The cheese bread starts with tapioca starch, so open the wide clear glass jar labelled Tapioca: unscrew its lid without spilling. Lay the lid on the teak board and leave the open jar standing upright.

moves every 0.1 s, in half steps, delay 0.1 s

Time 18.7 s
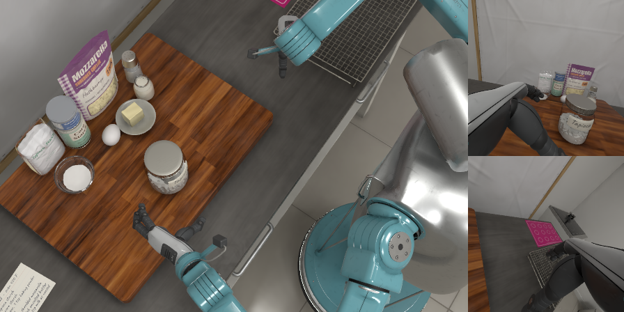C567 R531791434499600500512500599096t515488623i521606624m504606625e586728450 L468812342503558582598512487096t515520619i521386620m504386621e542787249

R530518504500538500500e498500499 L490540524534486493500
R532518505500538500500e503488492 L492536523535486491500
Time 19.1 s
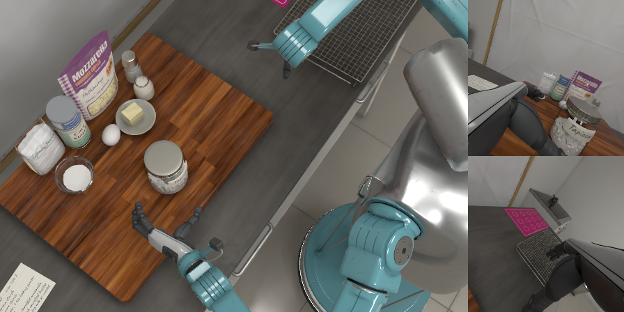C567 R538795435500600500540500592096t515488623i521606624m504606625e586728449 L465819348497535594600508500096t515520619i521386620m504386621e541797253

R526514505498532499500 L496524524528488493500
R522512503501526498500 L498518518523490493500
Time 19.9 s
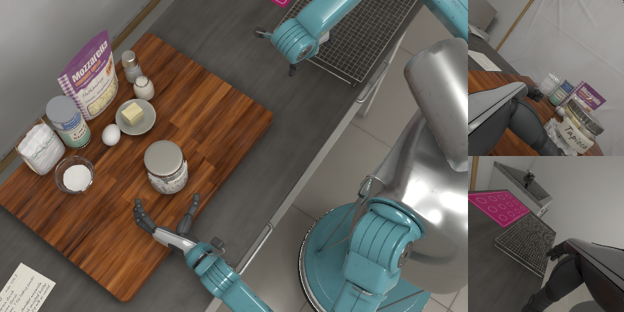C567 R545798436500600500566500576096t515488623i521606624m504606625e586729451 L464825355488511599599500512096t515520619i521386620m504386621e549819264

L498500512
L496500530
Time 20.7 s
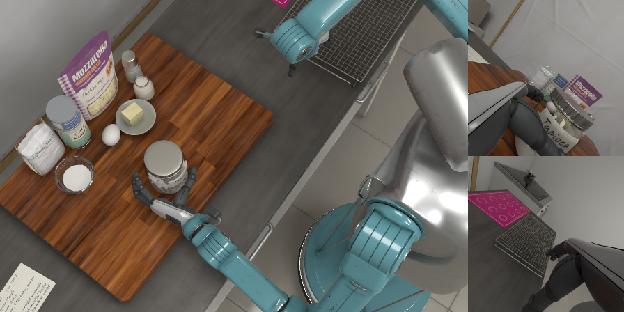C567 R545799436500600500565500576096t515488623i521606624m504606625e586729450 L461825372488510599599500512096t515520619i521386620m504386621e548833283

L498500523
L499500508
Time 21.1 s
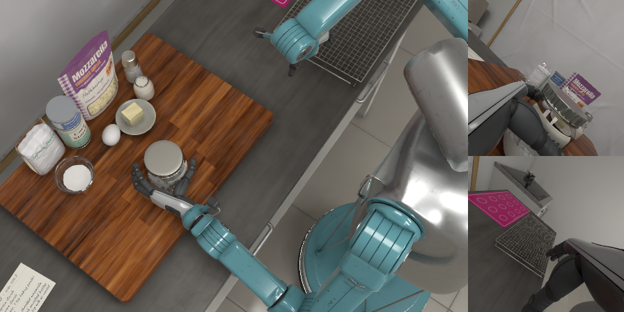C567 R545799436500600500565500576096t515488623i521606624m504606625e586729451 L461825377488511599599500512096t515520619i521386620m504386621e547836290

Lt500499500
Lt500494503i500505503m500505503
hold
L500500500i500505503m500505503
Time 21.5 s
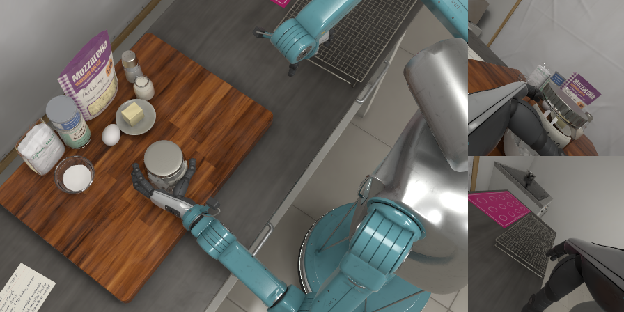C567 R545799436500600500565500576096t515488623i521606624m504606625e586729451 L461825376488511599599500512096t515519619i521387620m504386621e547836290

Lt500502499i500505503m500505502
Li500505503m500505502
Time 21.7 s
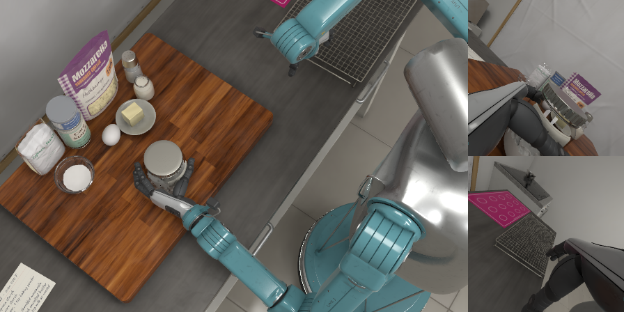C567 R545798436500600500565500576096t515488623i521606624m504606625e586729451 L461825376488511599599500512096t515516621i521391622m504390624e547836290

Li500505502m500505501
Li500501500m500504500
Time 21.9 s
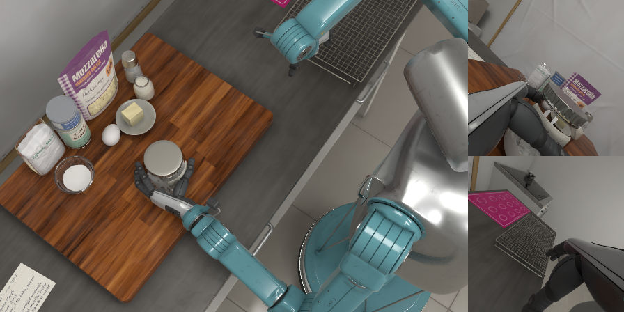C567 R545799436500600500565500576096t515488623i521606624m504606625e586729451 L461825376488511599599500512096t515518620i521392623m504393625e547836290

Li500498499m500505500
Lm500506500
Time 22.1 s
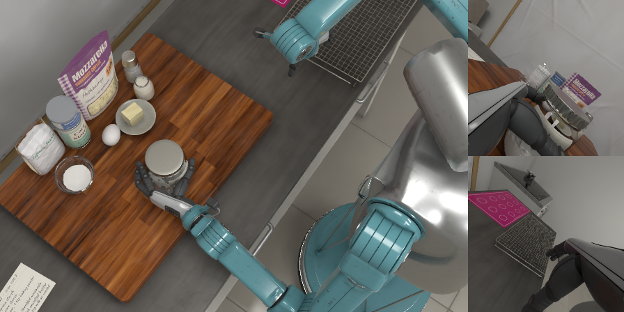C567 R545799436500600500565500576096t515488623i521606624m504606625e586729451 L461825376488511599599500512096t515519619i521395625m504396625e547836290

Lm500506500
Lm500505500
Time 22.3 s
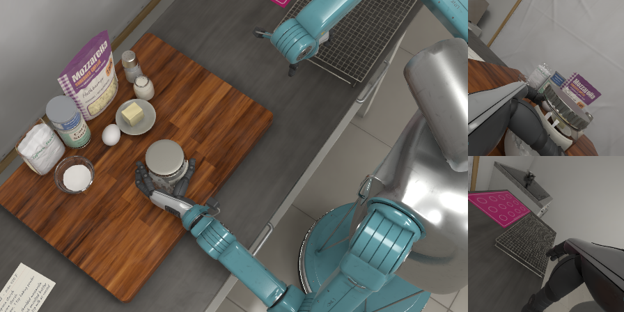C567 R545799436500600500565500576096t515488623i521606624m504606625e586729451 L461825376488511599599500512096t515519619i521395624m504398625e547836289

Lm500505500
Lm500506500
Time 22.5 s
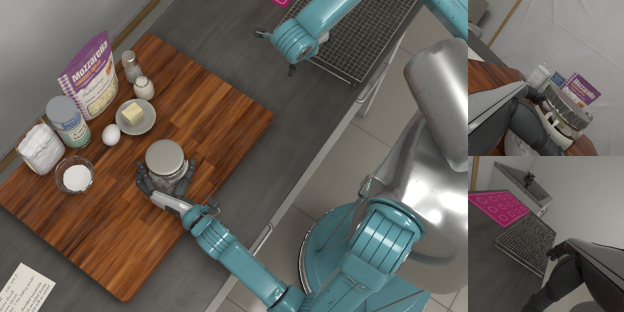C567 R545799436500600500565500576096t515488623i521606624m504606625e586729451 L461825376488511599599500512096t515520619i521395624m504403625e547836290

Lm500505500
Lt500490503i500507502m500503500
Lt501472506i499519504m500508500
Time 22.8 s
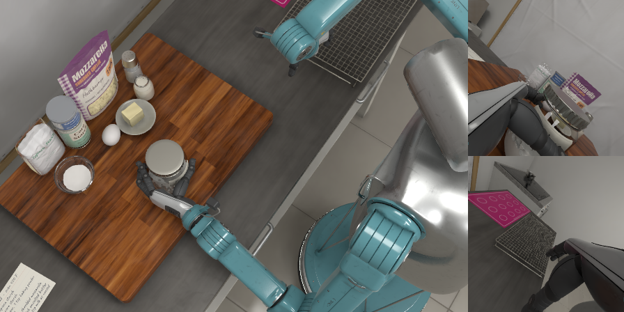C567 R545799436500600500565500576096t515488623i521606624m504606625e586729451 L461825376488511599599500512096t515520619i521395624m504406625e547836290

Lt501456504i499529504m500515499
Lt501455502i499532503m500517498
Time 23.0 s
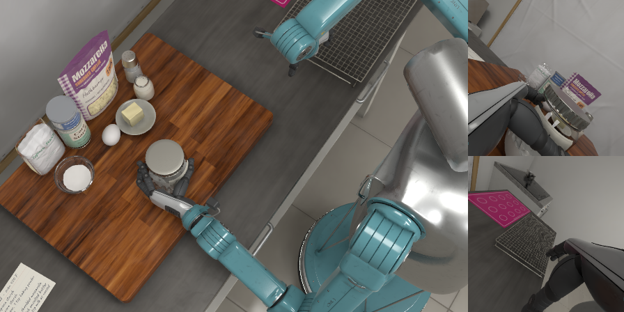C567 R545799436500600500565500576096t515488623i521606624m504606625e586729451 L461825376488511599599500512096t515515621i521397625m504406625e547836289

Lt501457502m500517498
hold
R500500500500512500500 L501494503i499531503
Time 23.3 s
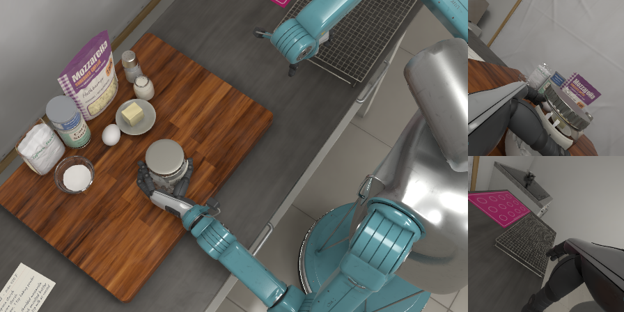C567 R545798436500600500565500576096t515488623i521606624m504606625e586729451 L461825376488511599599500512095t515513622i521398625m504407625e547836289

R500500500500530500500 L503484503
R500502500500550500500 L517476512502502501500
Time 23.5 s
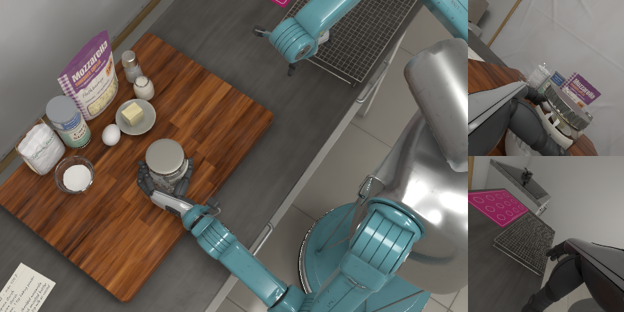C567 R545798436500600500570500572096t515488623i521606624m504606625e586729450 L461824376488511599599500512095t515512622i521398625m504407625e548836290

R502500501500564500500 L536474525
R502500501498578499500e491514501 L558482541504504499500
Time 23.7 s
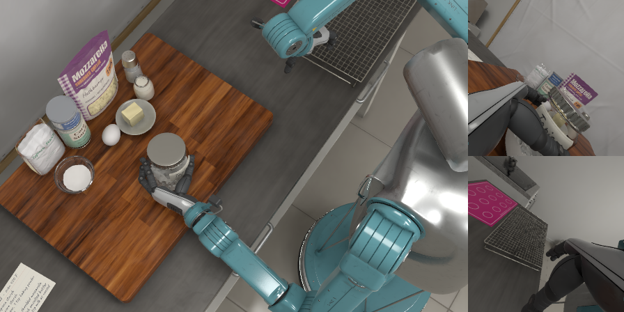C567 R545799436500600500583500556096t515488623i521606624m504606625e585730450 L463822378489510599599500511095t514512622i521399626m503406625e548837291

R501500503498590499500 L576490554504508499500
R500502500500598500500 L586496562502514501500
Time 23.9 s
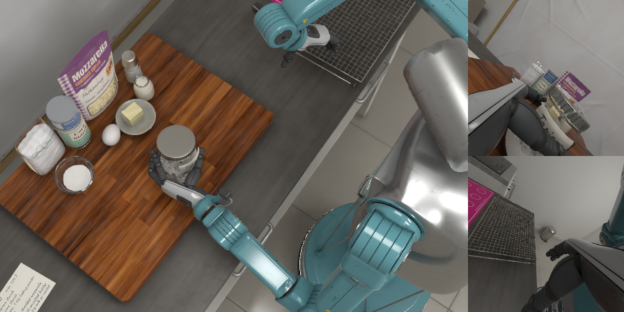C567 R545798436500600500596500529096t515488623i521606624m504606625e584732450 L470820383490509599599500510095t514513622i521399626m504406625e552839295

R502500501500600500500 L588498564500516500500
R500500500500600500500e523514542 L588498564500518500500
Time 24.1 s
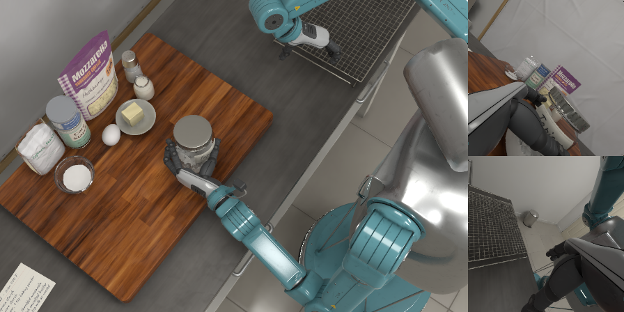C567 R545799436500600500600500493096t515488623i521606624m504606625e584734452 L479820390495509600600500505095t514513622i521399626m503406625e557841298

R500500500500598500500e532518554 L590498563500520500500
R502500501500598500500e544516562 L590498563500522500500
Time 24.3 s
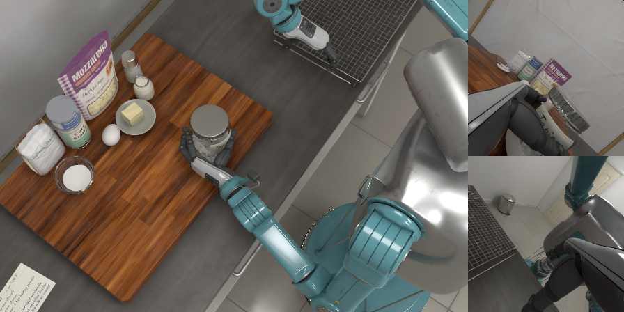C567 R545799436500600500591500458096t515488623i521606624m504606625e586735456 L489820396502509600600500498096t514513622i521399626m503406625e561843301

R501500503500600500500 L588498564502522501500t502458501m501519498e509502510
R502500501498600499500 L588498564502522501500e497500503
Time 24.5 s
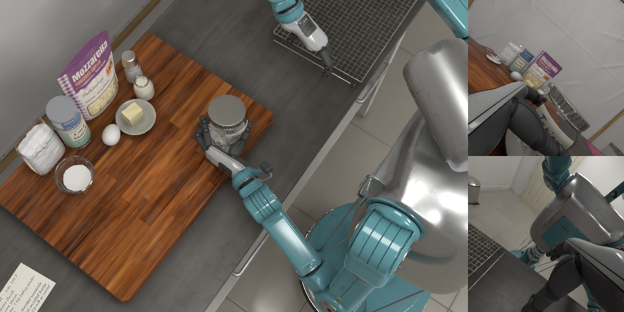C567 R545799436500600501570501428096t515488623i521606624m504606625e590737462 L498820403509509599600500491096t514513622i521399626m503406625e564844303

R500498500500600500500 L586498562500522500500e495502509
R500498500500598500500e578486544 L586498562500522500500e495502515
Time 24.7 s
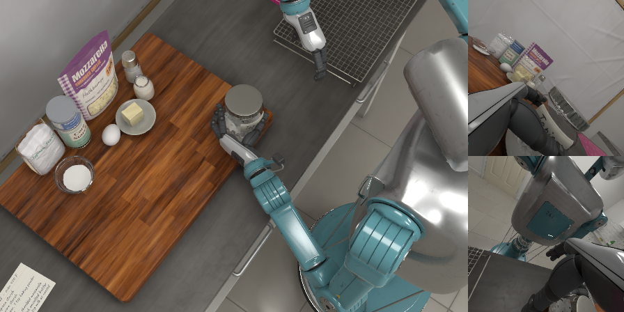C567 R545799436500600500539500408096t515488623i521606624m504606625e597735468 L508820410517508598599500483096t514513622i521399626m504406625e564844304

R502500501499594502500 L588498563500520500500e504504525
R502500501499582502500e572490531 L590500563500516500500e521506537
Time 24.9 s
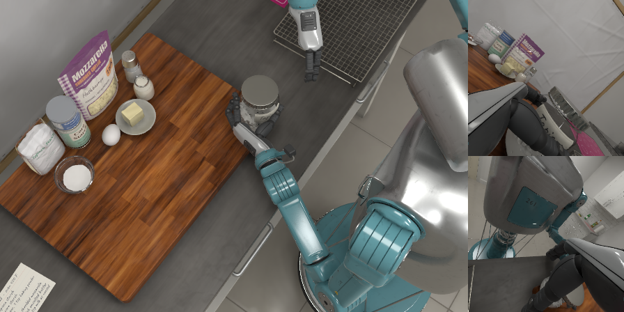C567 R545799436501600500505500400096t515488623i521606624m504606625e604733472 L517820417524508597597500476096t514513622i521399626m504406625e564844306

R503498499499570502500 L588500563500514500500
R501498498499554502500e544492513 L586504562500512500500t502459501
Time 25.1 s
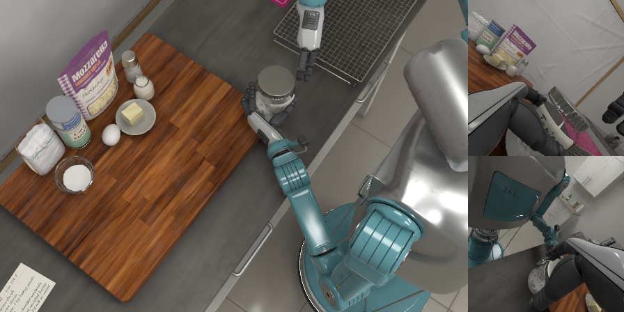C567 R545799436500600500476500403096t515488623i521606624m504606625e612732475 L527820424529508595596500471096t514513622i521399626m504406625e566845310

R500500500500540500500e532498511 L583510559
R500506500500524500500 L568526547
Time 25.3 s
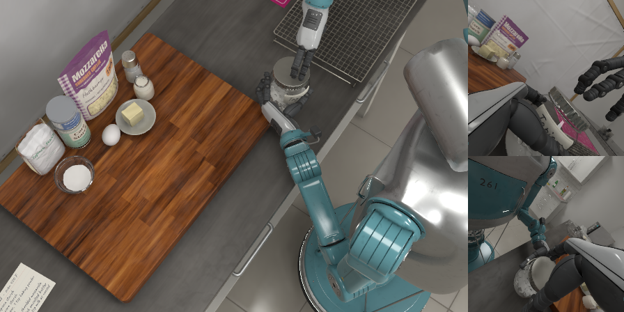C567 R545798436500600500459500409096t515488623i521606624m504606625e617731476 L536821430533508594594500467096t514513622i521399626m504406625e571845315

R502516501 L544540530500502500500
R500526500 L521546514e498502493
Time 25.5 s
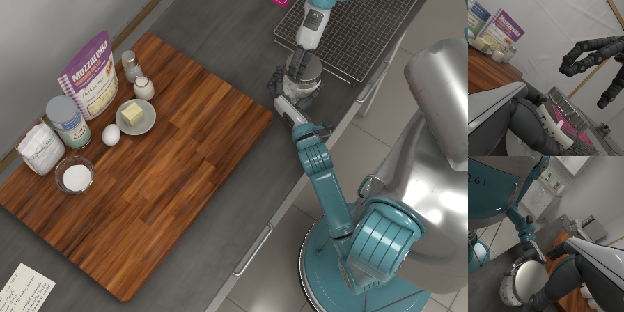C567 R545799436500600500452500412096t515488623i521606624m504606625e619731477 L543824435533508594594500467095t514513622i521399626m504406625e578845319

R500536500 L507540505e486502487
R500540500 L502532501
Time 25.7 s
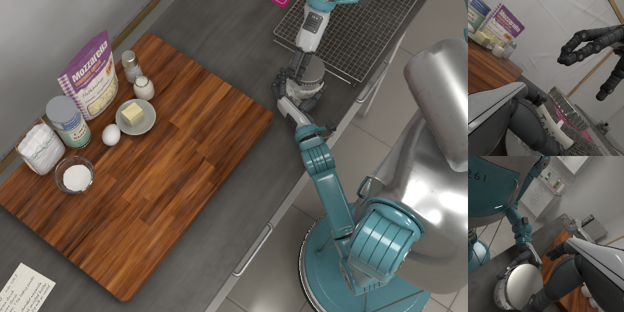C567 R545802436500600500452500412096t515488623i521606624m504606625e619732478 L544829436534508594594501466095t514513622i521399626m504406625e578845318

R503538499 L500522500
R501532498 L500516500t502460502m501520499
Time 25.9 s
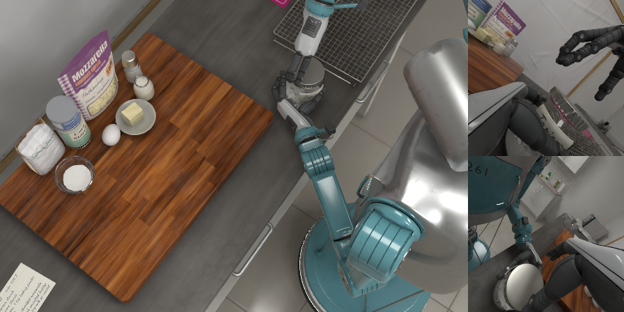C567 R545807436500600500452500412096t515488623i521606624m504606625e617733478 L545832436534508594594501466095t514513622i521399626m504406625e577845317

R500524500 L498512499498500499500
R500514500 L500508500
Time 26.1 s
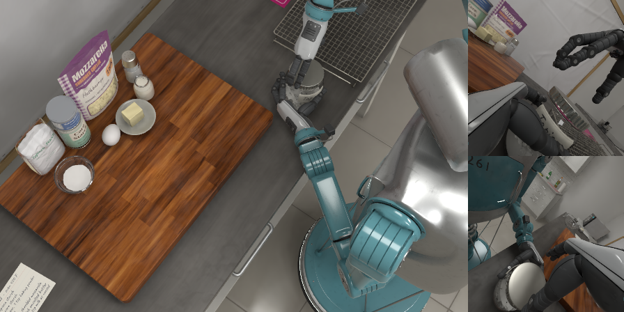C567 R545810436500600500452500412096t515488623i521606624m504606625e617735479 L545834436534508594594501466096t515513622i521399626m504406626e577845317

L500506500
hold
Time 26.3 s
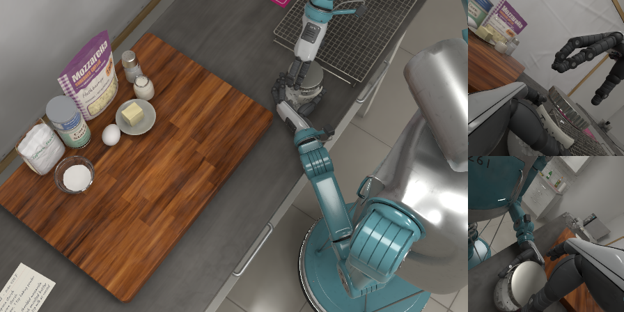C567 R545811436500600500452500412096t515488623i521606624m504606625e616736479 L544834436534508594594500466096t516513622i521399626m505406626e577845317

Lt499460502m500519498
hold
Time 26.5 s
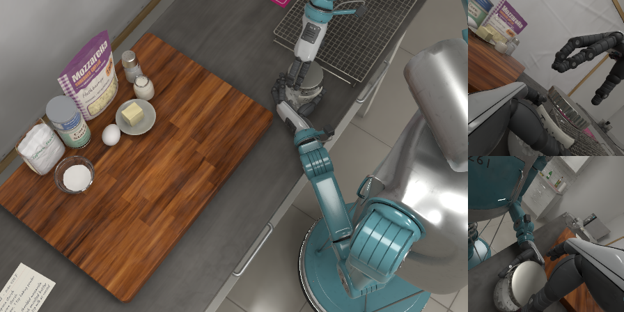C567 R545811436500600500452500412096t515488623i521606624m504606625e616736479 L544834436534508594594500466096t516513622i521399626m505406626e577845317

R502508501
R504522501
R504532501e497522509
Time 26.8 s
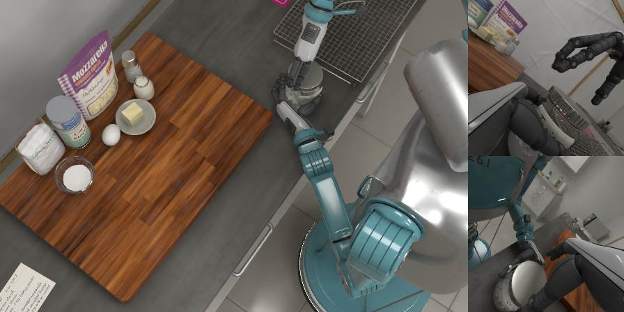C567 R545812436500600500452500412096t515488623i521606624m504606625e616736479 L544834436534508594594500466096t516513622i521399626m505406626e577845317

R504536501e497532514
R502532501e498528512
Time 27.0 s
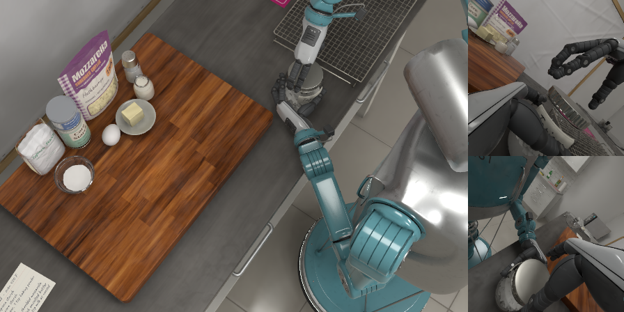C567 R545815436500600500452500412096t515488623i521606624m504606625e615738480 L544834436534508594594500466096t516513622i521399626m505406626e577845317

R502526501 Lt498461502i499531503
R500516500
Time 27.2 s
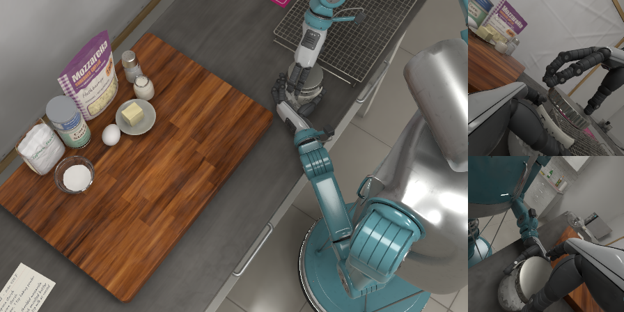C567 R546819436500600500452500412096t515488623i521606624m504606625e615741481 L544834436534508594594500466096t516513622i521399626m505406626e577845317

hold
hold
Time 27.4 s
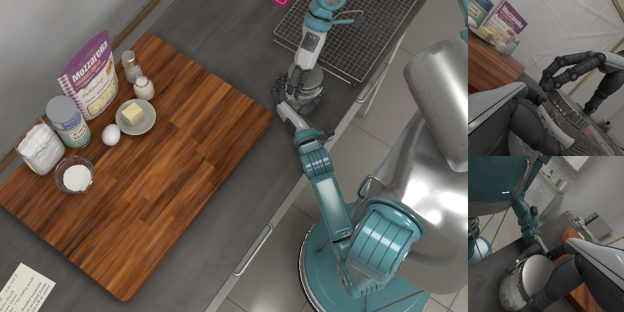C567 R546821436500600500452500412096t515488623i521606624m504606625e615742482 L544834436534508594594500466096t516513622i521399626m505406626e577845317

hold
Rt500505501i500495501m500495500
hold
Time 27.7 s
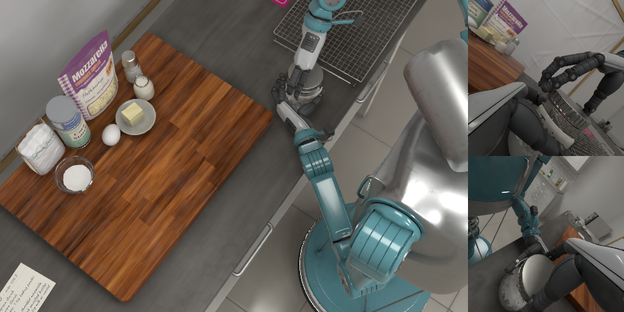C567 R546821436500600500452500412096t515488623i521606624m504606625e615742482 L544834436534508594594500466096t516513622i521399626m505406626e577845317

Ri500495501m500495500
Rt500506500i500494500m500495500 Lt497462502i500531503
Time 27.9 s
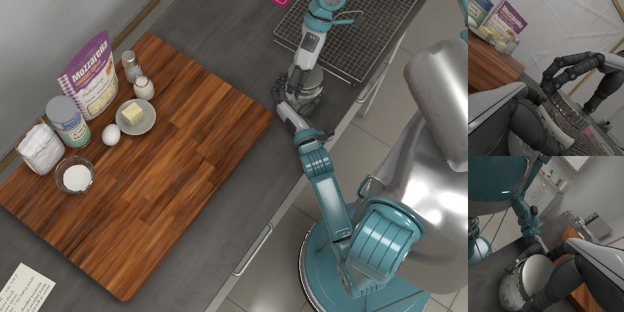C567 R546821436500600500452500412094t515492624i521601625m504602625e615742482 L544834436534508594594500466096t516513622i521399626m505406626e577845317

Rt500506500m500495500
Rt500501500i500496500m500495500
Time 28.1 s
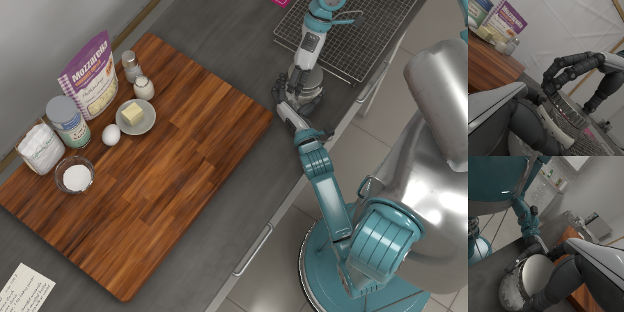C567 R546821436500600500452500412089t515494624i521597626m504599625e615742482 L544834436534508594594500466096t516513622i521399626m505406626e577845317

Ri500496500m500495500
R500500500i500495500m500495500
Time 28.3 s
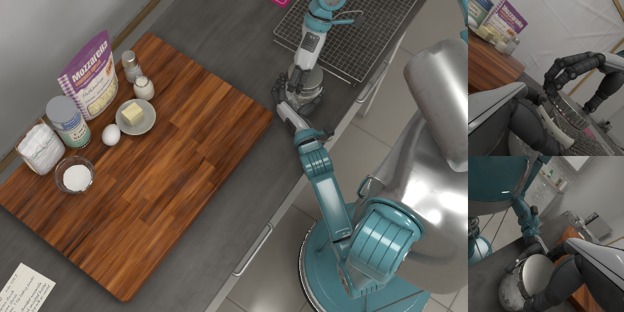C567 R546821436500600500452500412086t515495624i521595625m504596625e615742482 L544834436534508594594500466096t516513622i522399626m505406626e577845317

Rm500495500
Ri500501500m500495500
Rt500512502i500494501m500497500
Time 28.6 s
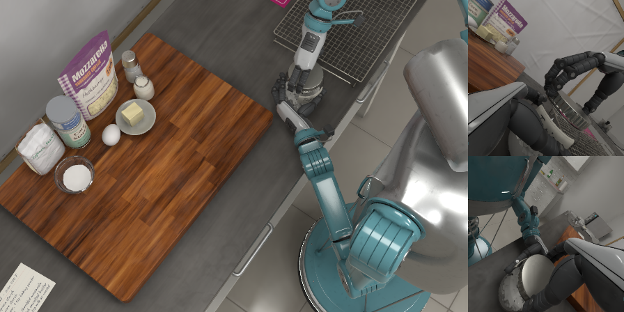C567 R546821436500600500452500412085t515493624i521593625m504593625e615742482 L545834436534508594594500466096t516513622i522399626m505406626e577845317

Rt501531502i500482501m500492500
Rt502548497i499470498m500486499
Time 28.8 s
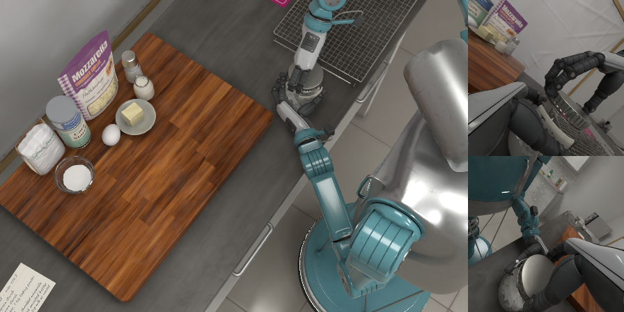C567 R546821436500600500452500412083t515495624i521593626m504593625e615742482 L545834436534508594594500466096t516513622i522399626m505406626e577845317

Rt503551495i499468497m500483498
R500500500500492500500t503549495i499467497 L500500500500500500500
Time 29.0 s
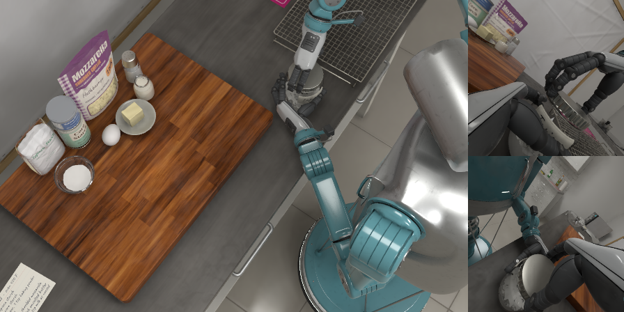C567 R546821436500600500452500412080t515497625i521592626m504593625e615742482 L545835436534508594594500466096t516513622i522399626m505406626e577845317

R500500500500480500500
R500500500500464500500m501483498
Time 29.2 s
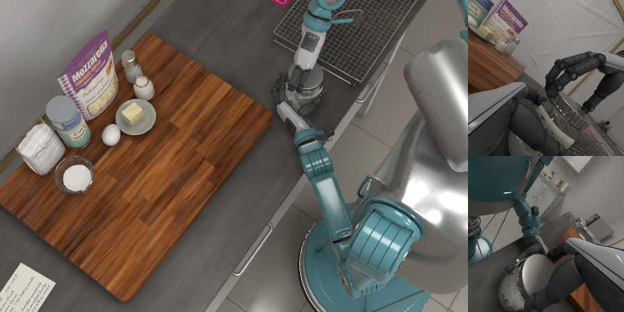C567 R546821436500600500456500410080t516498625i521593626m503592625e615743482 L545834436534508594594500466096t515513622i522399626m505406626e577845316

R501500498500452500500t500548494
R503500499500442500500t495548494
